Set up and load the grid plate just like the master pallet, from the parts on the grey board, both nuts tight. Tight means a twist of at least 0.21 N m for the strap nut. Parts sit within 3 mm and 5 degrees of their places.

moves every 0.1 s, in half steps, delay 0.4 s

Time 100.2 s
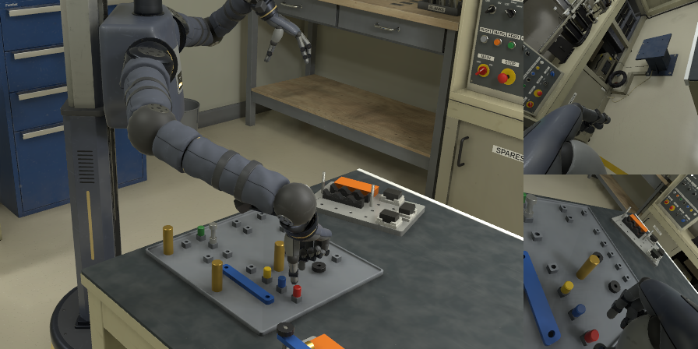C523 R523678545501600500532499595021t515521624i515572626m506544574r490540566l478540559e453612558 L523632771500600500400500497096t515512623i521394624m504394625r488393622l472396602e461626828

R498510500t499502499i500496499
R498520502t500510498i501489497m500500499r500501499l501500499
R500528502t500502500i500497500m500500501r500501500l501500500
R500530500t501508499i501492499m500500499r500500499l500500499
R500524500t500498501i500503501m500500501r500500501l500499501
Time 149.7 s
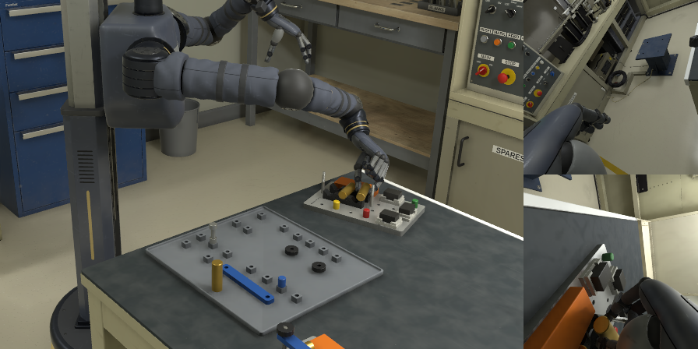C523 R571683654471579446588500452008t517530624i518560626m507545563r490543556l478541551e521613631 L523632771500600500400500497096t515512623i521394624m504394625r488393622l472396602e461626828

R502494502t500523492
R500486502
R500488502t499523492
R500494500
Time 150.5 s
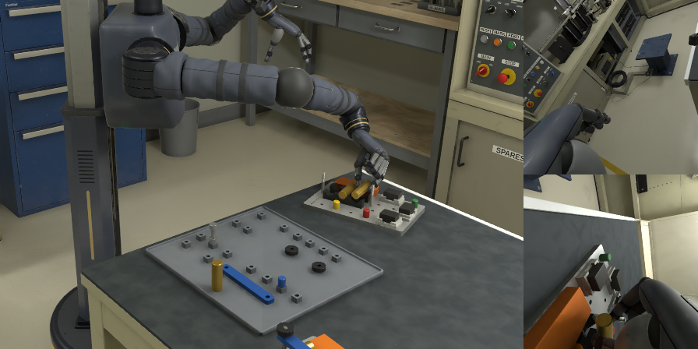C523 R571681655471579447588500452007t522530624i515560626m507545563r490543556l478541551e521612630 L523632771500600500400500497096t515512623i521394624m504394625r488393622l472396602e461626828

R498504498t497523492i504478491
R500506498
R502506498
R500508498
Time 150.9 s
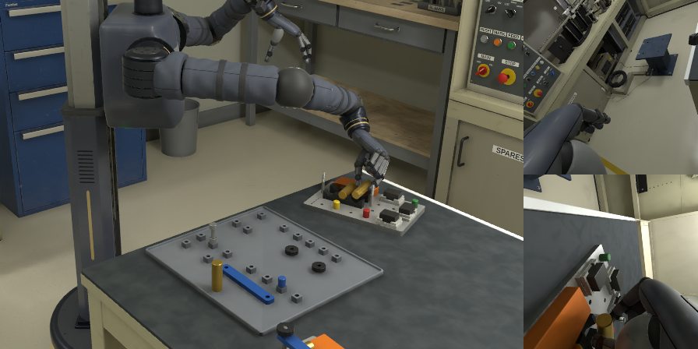C523 R571681654471579447588500452008t521530624i515560626m507545563r490543556l478541551e521612630 L523632771500600500400500497096t515512623i521394624m504394625r488393622l472396602e461626828

R500508500t497523492
hold
R500500502
hold
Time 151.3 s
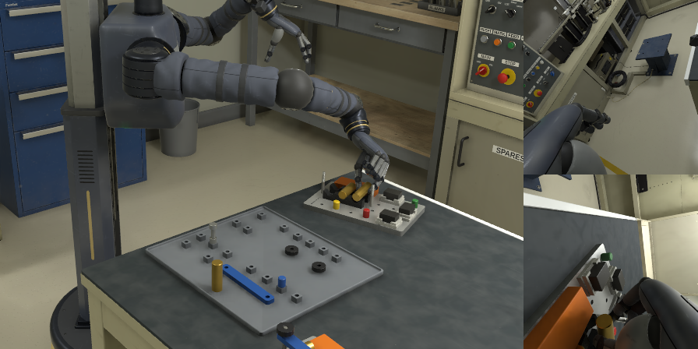C523 R571682654471579447588500452008t519530624i515560626m507545563r490543556l478541551e521613630 L523632771500600500400500497096t515512623i521394624m504394625r488393622l472396602e461626828

hold
R502498500
R502498502
R500500504
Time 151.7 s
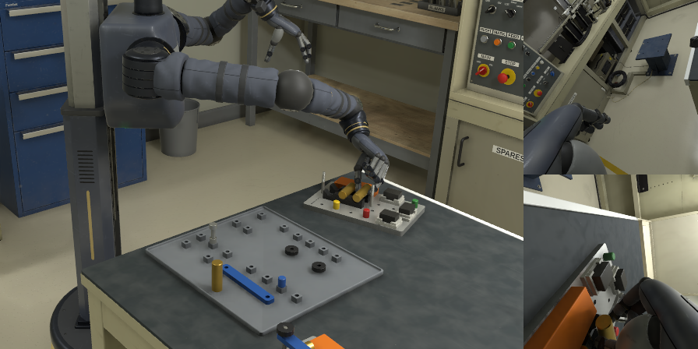C523 R571683654471579447588500452008t517530624i516560626m507545563r490543556l478541551e520613631 L523632771500600500400500497096t515512623i521394624m504394625r488393622l472396602e461626828

hold
R500500502
hold
hold
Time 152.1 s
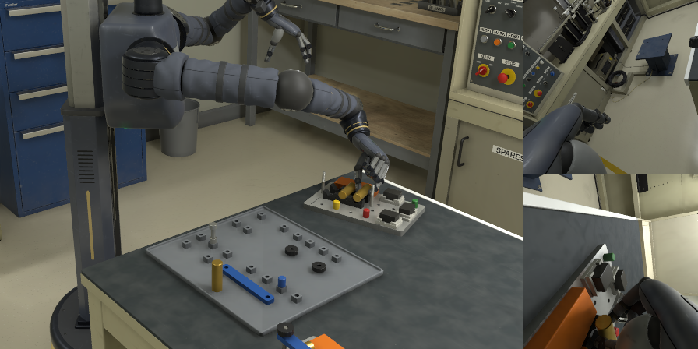C523 R571683654471579447588500452008t517530624i516560626m507545563r490543556l478541551e521613631 L523632771500600500400500497096t515512623i521394624m504394625r488393622l472396602e461626828

R500498500t499521493i503479492
Rt499510497i501490497
R500496500t500499500i500501500
R500494500t500498500i500501500
R502484504t500497500i500502500
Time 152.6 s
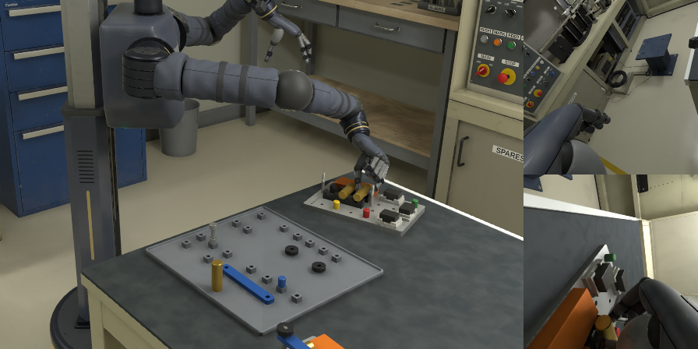C523 R571684655471579447588500452008t516530624i516560626m507545563r490543556l478541551e521614631 L523632771500600500400500497096t515512623i521394624m504394625r488393622l472396602e461626828

R502470506t500497500i500503500
R498446502504500500500t500497500i500506500m500500502r500499502l500499502
R487430489508498498500t499500500m500498506r500498506l501498505e496452460
R461438454514498495500m499499504r500499505l500499504e481448409
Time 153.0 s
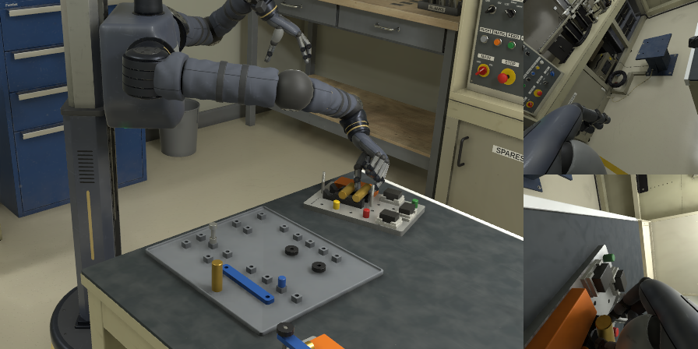C523 R571683655471579447588500452012t516527625i515562626m507545563r490543556l478541551e521613631 L523632771500600500400500497096t515512623i521394624m504394625r488393622l472396602e461626828

R435460420518498495500m499499506r500499503e462458370
R424480402524496495500i500499500m499500505r500500502l500500502
R422492396528494492500m500500505r500500502
R420500396535494490500r500500502
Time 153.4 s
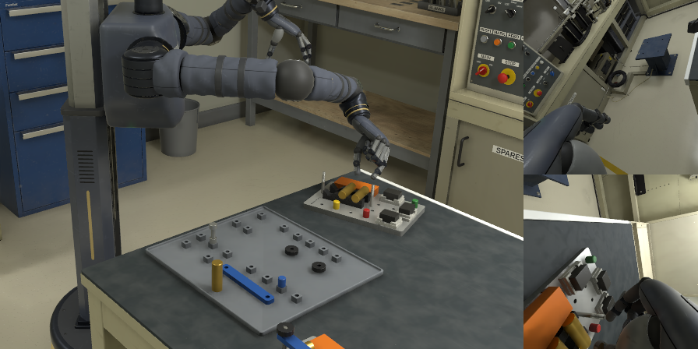C523 R570670654473582450588500453016t516525625i515568626m507544567r490541560l479540554e520606627 L523632771500600500400500497096t515512623i521394624m504394625r488393622l472396602e461626828

R420502396541492490500m500500502r500500502l500500502e357506344
R424502400543492489500r500500502e332508361
R428502406545492487500r500500502e313524389
R431502412547492485500l501500501
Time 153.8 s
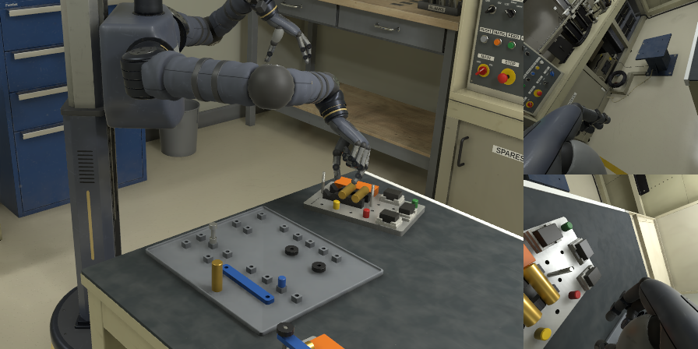C523 R554667633480592466590504457015t515526625i515567626m506544573r490541563l478540557e508600595 L523632771500600500400500497096t515512623i521394624m504394625r488393622l472396602e461626828

R433502412549490487500r500499501
R433504410551490487500
R433504408553492485500
R432504406551492485500e347538525
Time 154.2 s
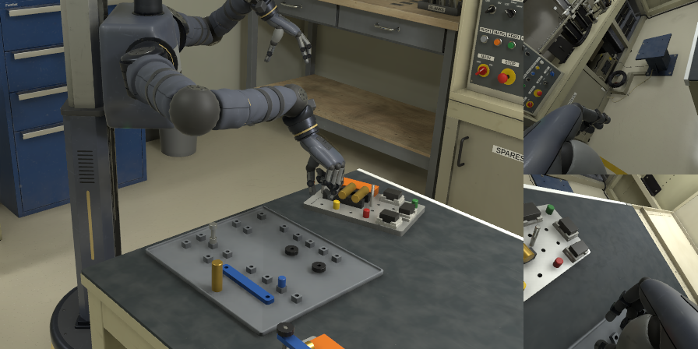C523 R538668612490599498593509466014t515526625i516567626m506543574r490541565l478540559e472604564 L523632771500600500400500497096t515512623i521394624m504394625r488393622l472396602e461626828

R434504404549492485500e380552533
R434508406547492485500e416564535
R428508404547490485500e442566533
R424506402545490485500e468560528
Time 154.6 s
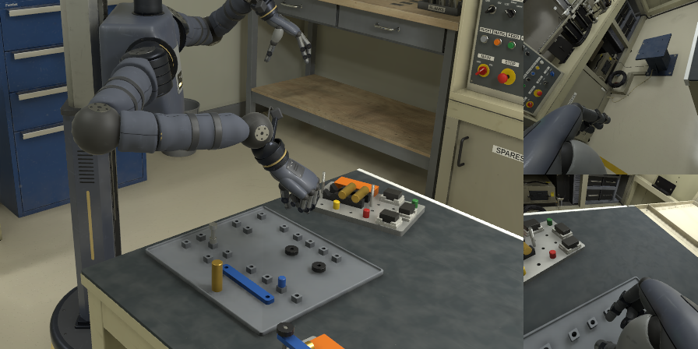C523 R523668594498593536597511477014t515526625i516567626m506543574r490540566l479540559e428612557 L523632771500600500400500497096t515512623i521394624m504394625r488393622l472396602e461626828

R422506400537492488500e491554519
R424506402531492490500e510540507
R426506404526492493500
R429508410522494495500
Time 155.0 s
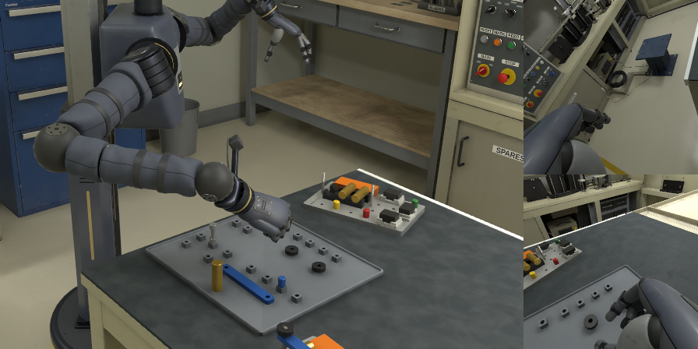C523 R506669570505571570599506487014t515526625i516567626m506543574r490540566l479540559e406628566 L523632771500600500400500497096t515512623i521394624m504394625r488393622l472396602e461626828

R438514427516496495500
R451522451510496497500
R473526482
R490524505e504516504
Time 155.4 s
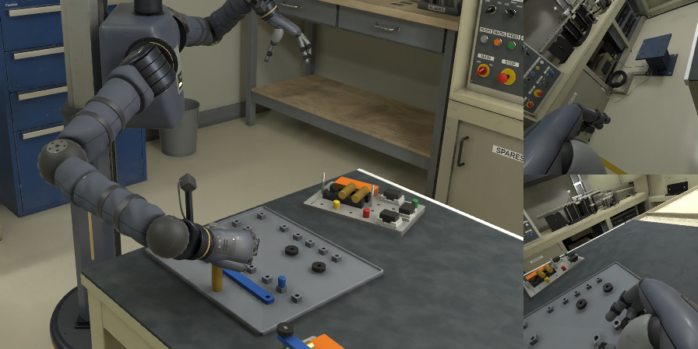C523 R492670552507556583600501491014t515526625i516567626m506543574r490540566l479540559e408634567 L523632771500600500400500497096t515512623i521394624m504394625r488393622l472396602e461626828

R496514508500498502500e500514506
hold
hold
R503510510t500496500i500504500
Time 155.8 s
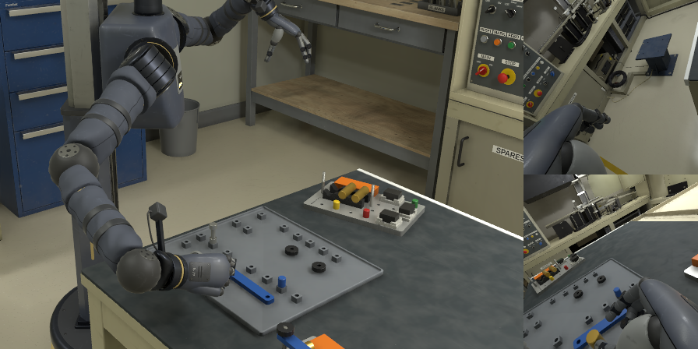C523 R483674543506550586600500493014t515526625i516567626m506543574r490540566l479540559e413635565 L523632771500600500400500497096t515512623i521394624m504394625r488393622l472396602e461626828

R503522520
R501530526t500497500
R502534528e489526515
R501528522e493530516
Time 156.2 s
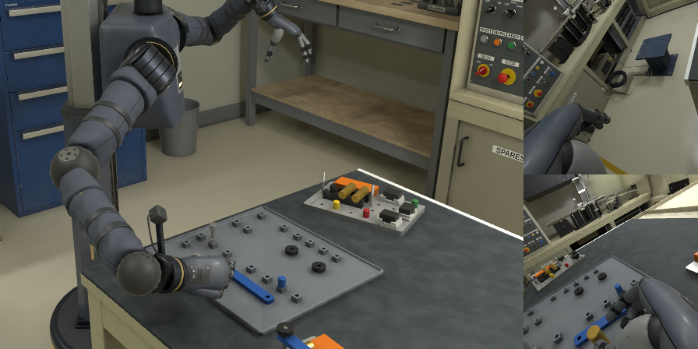C523 R483676544506550587600500493015t515526625i516567626m506543574r490540566l479540559e413637566 L523632771500600500400500497096t515512623i521394624m504394625r488393622l472396602e461626828

R503518514e497524514
R500508508
R500502502
hold
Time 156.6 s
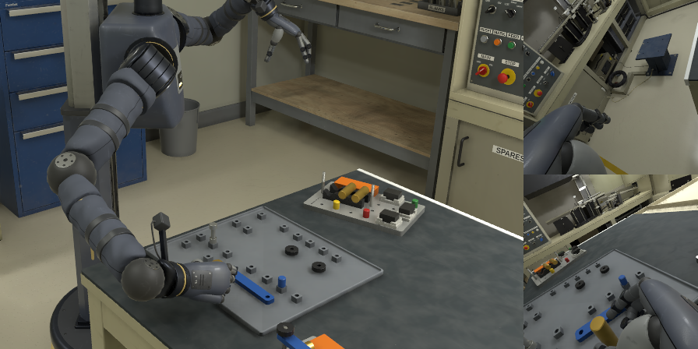C523 R483683550505550587600500494020t515522625i516571626m506544574r490540566l479540559e411643569 L523632771500600500400500497096t515512623i521394624m504394625r488393622l472396602e461626828

hold
Rt500505500i499494500
Rt500506500i499493500
Rt500506500i500492499
Rt500505500i501492499
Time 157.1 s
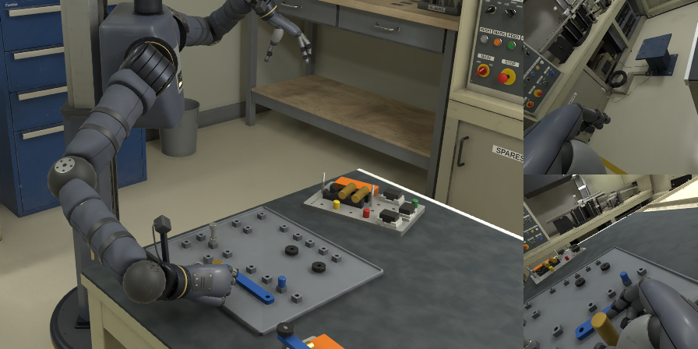C523 R484684551505550587600500493020t515522625i516571626m506544574r490540566l479540559e411644570 L523632771500600500400500497096t515512623i521394624m504394625r488393622l472396602e461626828

Rt500505500i501493500
Rt500501499i500498499
Rt500509497i501491496m500500499r500500499l500500499
Rt502518494i503483493m500500497r500500497l500500497
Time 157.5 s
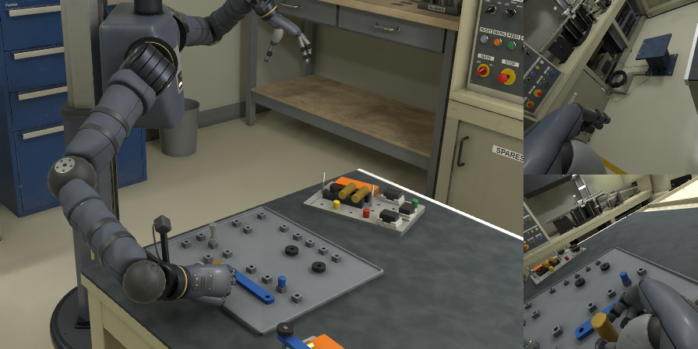C523 R484684551506550587600500493010t515528625i515564626m506544574r490540566l479540559e411644570 L523632771500600500400500497096t515512623i521394624m504394625r488393622l472396602e461626828

Rt503523492i504479492
Rm500500497r500500497l501500498
Ri503479492m500500497r500500497l501501498
Rm500500497r500500497l501501498
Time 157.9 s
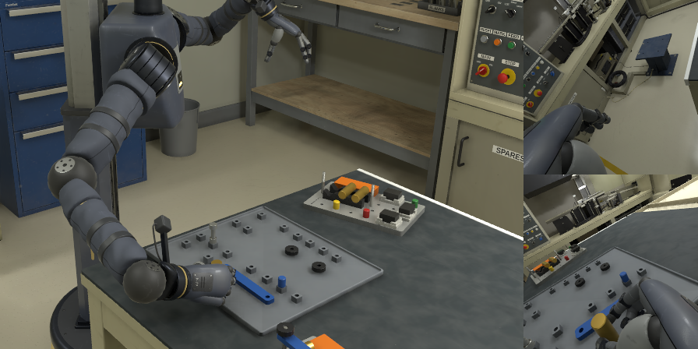C523 R484684551506550587600500493008t515529624i515561625m506544574r490540565l479540559e411644570 L523632771500600500400500497096t515512623i521394624m504394625r488393622l472396602e461626828

Rm500500497r500500497l500500498
R500498500m500500497r500500497l500500498
R500484502
R504470508498500500500m500500497r500501498l500501498
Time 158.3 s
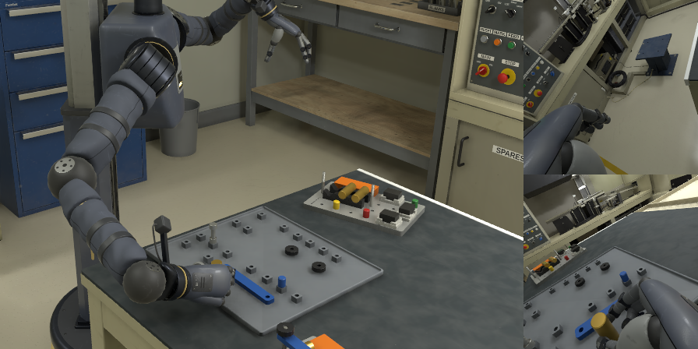C523 R484684551506550587600500493007t515531624i516561625m506544570r490540561l479540555e411644570 L523632771500600500400500497096t515512623i521394624m504394625r488393622l472396602e461626828

R520462531494502502500
R537458554490502503500
R556462573484502505500m500501498r499501499l500501499
R571472586482506507500
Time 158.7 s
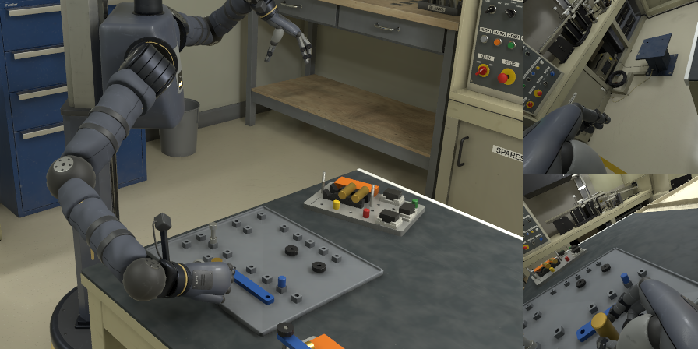C523 R484682552506550586600500493007t515531624i516561625m506544566r491540558l479540553e410644570 L523632771500600500400500497096t515512623i521394624m504394625r488393622l472396602e461626828

R577476590476508507500
R579474590470508508500t504521493r500502499e503468484
R581474589465510512500e522450469
R581474589459512514500e544428455
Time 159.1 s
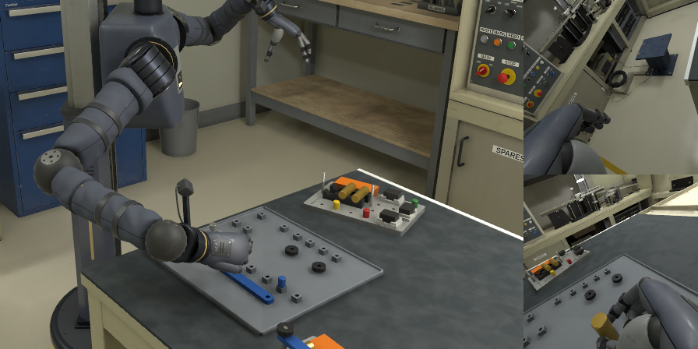C523 R494674565505558581600503491007t515531624i516561625m506545563r490541557l478542551e404641572 L523632771500600500400500497096t515512623i521394624m504394625r488393622l472396602e461626828

R577476592455512515500e571420450
R574476594453510515500e601426450
R568476594451512515500e636436458
R563478593451514515500
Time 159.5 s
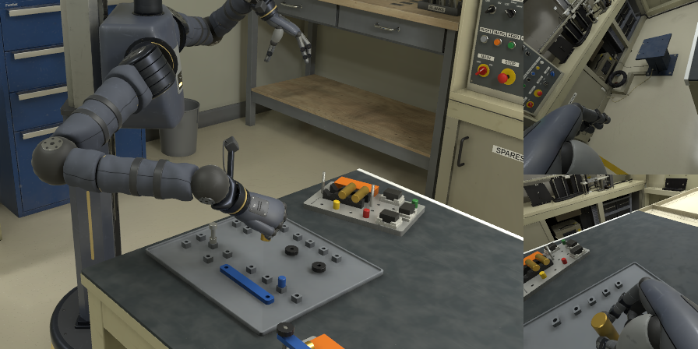C523 R511670584504577564598508484007t515531624i516561625m506545563r490543556l478542551e405633568 L523632771500600500400500497096t515512623i521394624m504394625r488393622l472396602e461626828

R555478587453514513500
R549480585455514513500
R545482588455512513500
R543482594457510515500
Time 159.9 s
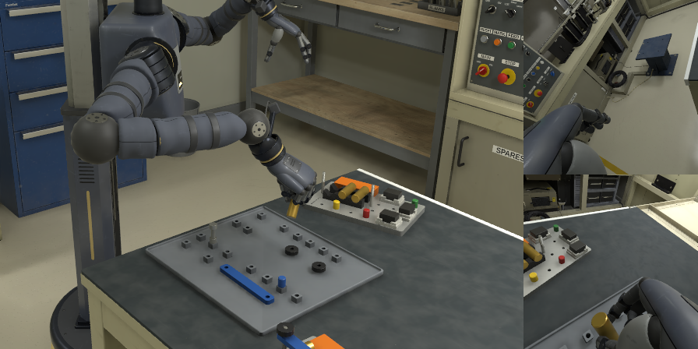C523 R526666604498595532595511472007t516531624i516561625m506545563r490543556l478542551e427617558 L523632771500600500400500497096t515512623i521394624m504394625r488393622l472396602e461626828

R542482600459510514500
R542482608461510512500
R545482614463510512500
R545492618469508512500e608482666
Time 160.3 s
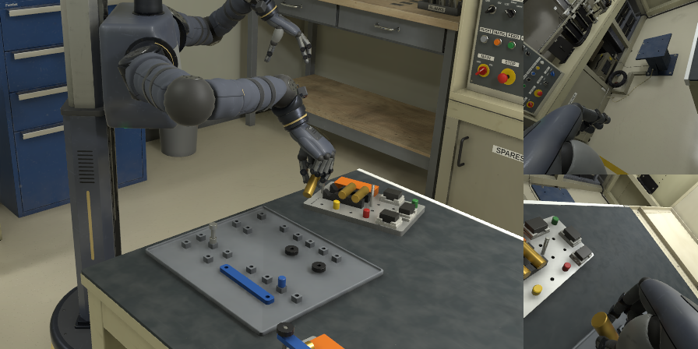C523 R536662622490599498591508460007t516531624i516561625m506545563r490543556l478542551e470599563 L523632771500600500400500497096t515512623i521394624m504394625r488393622l472396602e461626828

R545508614474504507500e581502662
R539540594478504505500e558526637
R532566570484504505500e540546610
R518574537492502502500e524552569
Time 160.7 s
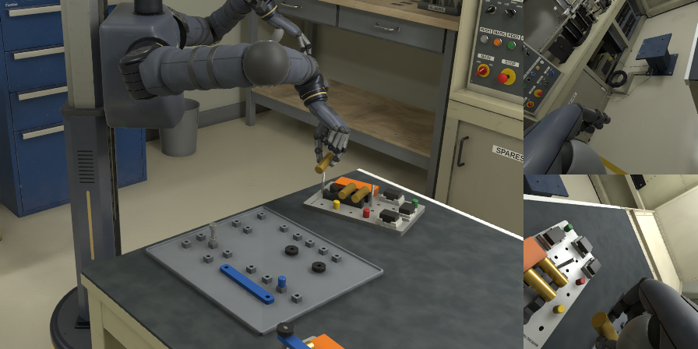C523 R545659645479593471587504451007t516531624i516561625m506545563r490543556l478542551e505589594 L523632771500600500400500497096t515512623i521394624m504394625r488393622l472396602e461626828

R507570512e512546529
R500554500e504530508
R498536498
R500518498500498500500
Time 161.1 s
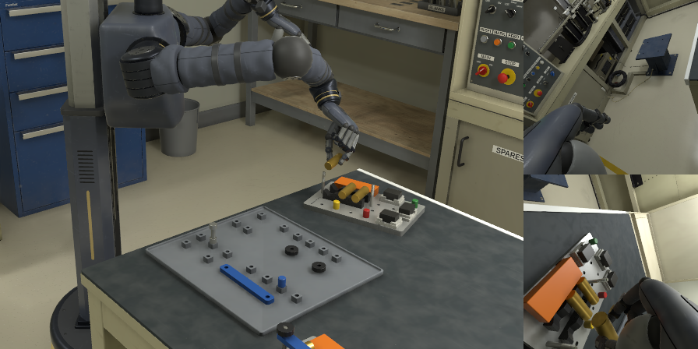C523 R553669664473587458585500447007t517531624i516561625m506545563r490543556l478542551e519593625 L523632771500600500400500497096t515512623i521394624m504394625r488393622l472396602e461626828

hold
hold
hold
hold
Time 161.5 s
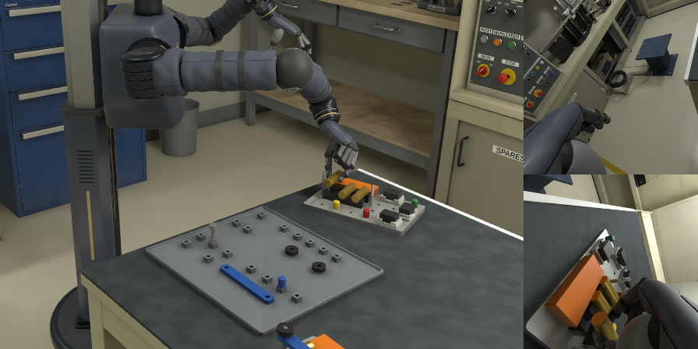C523 R553680664474587458585500447007t517531624i516561625m506545563r490543556l478542551e520601630 L523632771500600500400500497096t515512623i521394624m504394625r488393622l472396602e461626828

hold
R500504500t500521493
R498508498
R498510498
R500508500
R500508500
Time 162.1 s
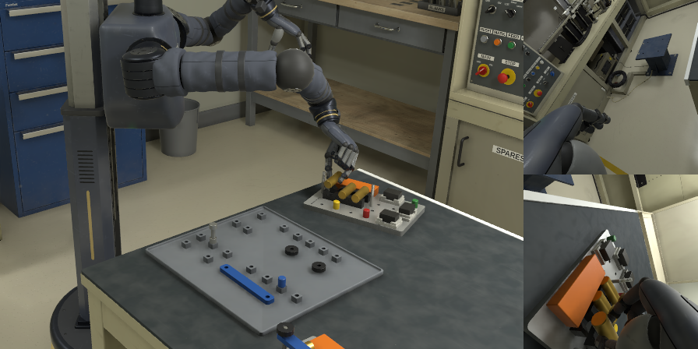C523 R553680664474587457585500448007t517531624i516561625m506545563r490543556l478542551e520601629 L523632771500600500400500497096t515512623i521394624m504394625r488393622l472396602e461626828

R500508500
R500506500
R500504500
R500502502
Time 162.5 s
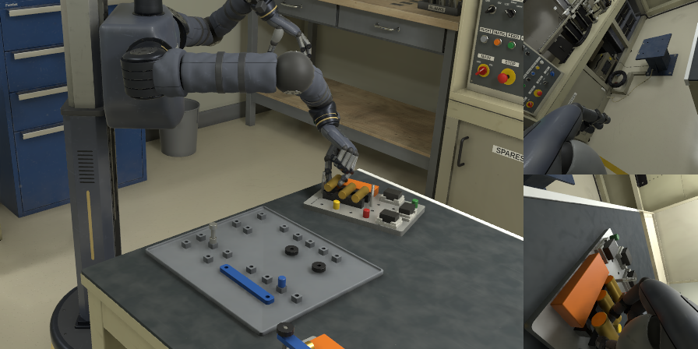C523 R553682664474587458585500448007t516531624i516561625m506545563r490543556l478542551e520603630 L523632771500600500400500497096t515512623i521394624m504394625r488393622l472396602e461626828

hold
R500500502
hold
hold
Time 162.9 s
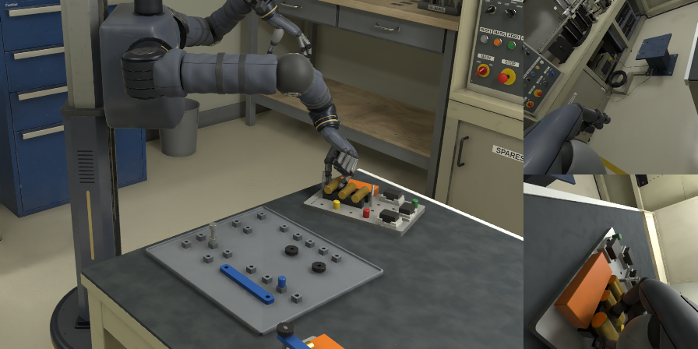C523 R553684664474587457585500448007t516531624i516561625m506545563r490543556l478542551e520604630 L523632771500600500400500497096t515512623i521394624m504394625r488393622l472396602e461626828

Rt502516495i502483494
R500496502t501505499i501494499
Rt500499500i500501500
R500492502t500498500i501502500
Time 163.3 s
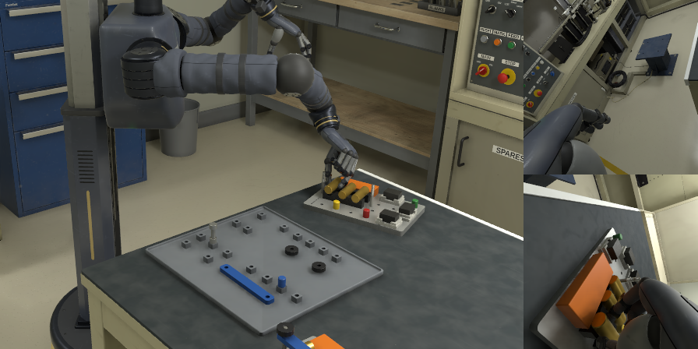C523 R553684664474587457585500448007t515531624i516561625m506545563r490543556l478542551e521604630 L523632771500600500400500497096t515512623i521394624m504394625r488393622l472396602e461626828

R502482504t500497500i500503500
R502470506
R500448504500498500500i500502500m500500501
R496430494502492502500m500499505r500499502l500500503e491448475
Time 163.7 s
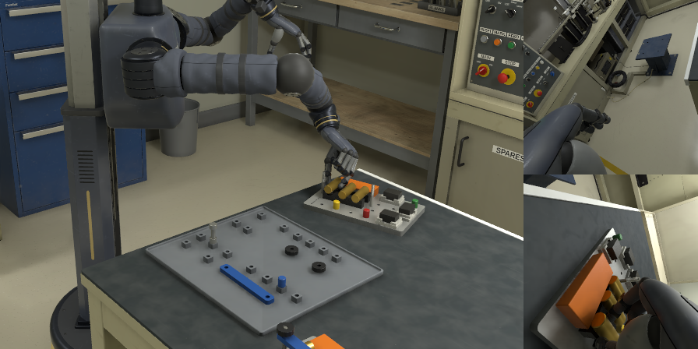C523 R553684665474587457585500448010t515529624i516563626m506545563r490543556l478542551e521604630 L523632771500600500400500497096t515512623i521394624m504394625r488393622l472396602e461626828

R477434455506480504500i500501500m500498507r500498506l501498505
R461454416510468503500i499501500m500499507r500499504l501497504
R462476396514458505500m500500505r500499506l500498504
R470492396516450507500m500501503r500499505l500499504e419480346
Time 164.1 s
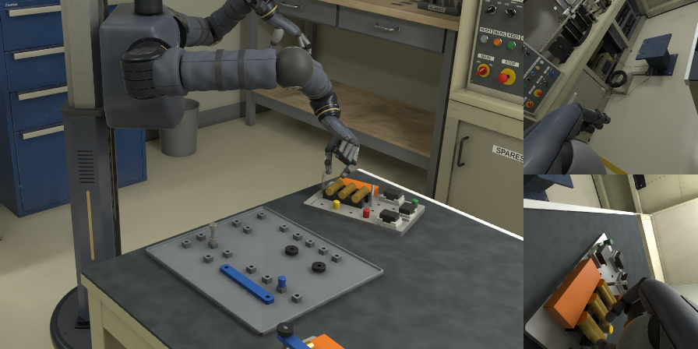C523 R553675665475587457586500449014t515527624i516566626m506545563r490543556l478542551e520600630 L523632771500600500400500497096t515512623i521394624m504394625r488393622l472396602e461626828

R471498410518446507500m500500502e404494357
R470498426518444507500m500500502e390510366
R464498434518444507500r500500501e379522381
R458500436518446507500e370532397
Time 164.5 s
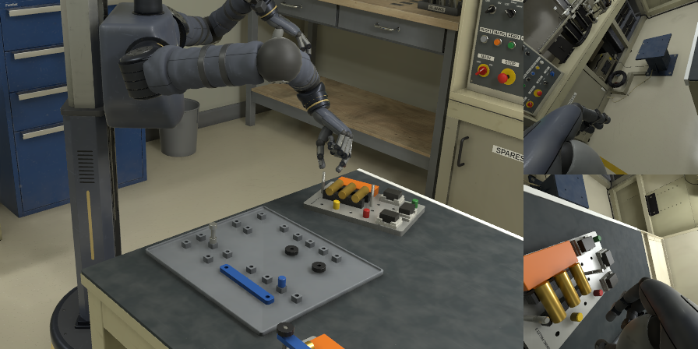C523 R547666647483590459597507475014t515527624i515567626m506543572r490541563l478539557e512590606 L523632771500600500400500497096t515512623i521394624m504394625r488393622l472396602e461626828

R449500443518446507500e361552412
R441500447518444507500e352566426
R429498446518444507500
R417498447518446507500
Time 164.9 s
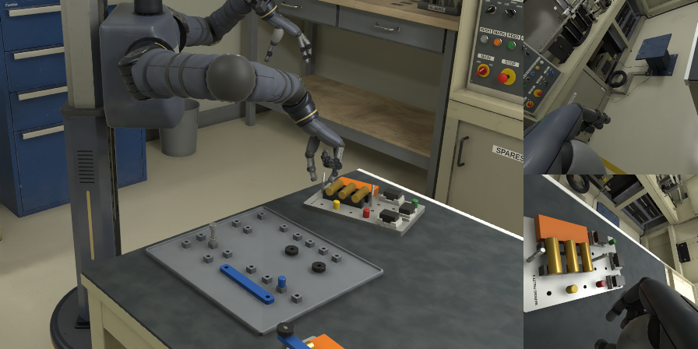C523 R540666631494594467597512519014t515526624i515567626m507543574r490540566l479539559e488591575 L523632771500600500400500497096t515512623i521394624m504394625r488393622l472396602e461626828

R405500447516446507500
R393500448516448507500
R387500450516454507500e361568524
R385500451512460507500e372562535
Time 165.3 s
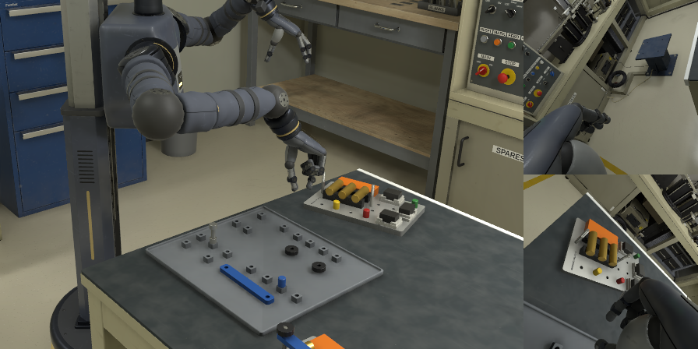C523 R526666619501598480580511559014t515526624i515567626m507543574r490540566l479539559e456604558 L523632771500600500400500497096t515512623i521394624m504394625r488393622l472396602e461626828

R387502448510466505500e390552546
R395508448508472508500e407540547
R415516451506478508500
R437526458504484506500
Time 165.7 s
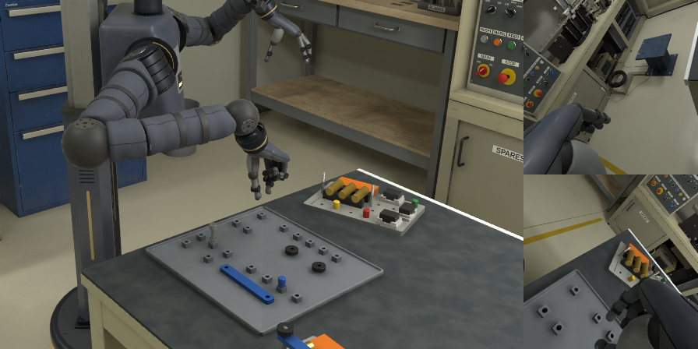C523 R503666608503600493553504585014t515526624i515567626m507543574r490540566l479539559e422620559 L523632771500600500400500497096t515512623i521394624m504394625r488393622l472396602e461626828

R462530474502490506500
R483530489
R496518494498498502500
hold
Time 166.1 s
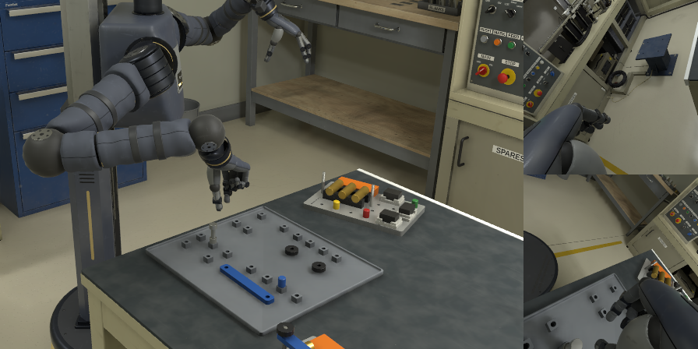C523 R483668598502600499536500593014t515526624i515567626m507543574r490540566l479539559e400629569 L523632771500600500400500497096t515512623i521394624m504394625r488393622l472396602e461626828

R500500500
hold
R500502500t500498500i500501500
R500508500
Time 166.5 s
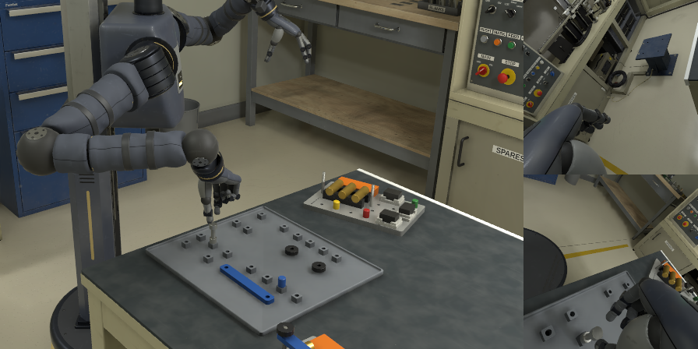C523 R479673595500600500532500595014t515526624i515567626m507543574r490540566l479539559e397630571 L523632771500600500400500497096t515512623i521394624m504394625r488393622l472396602e461626828

R500518500
R500524500e502508502
R500526500
R500522500
R500514500
R500506500
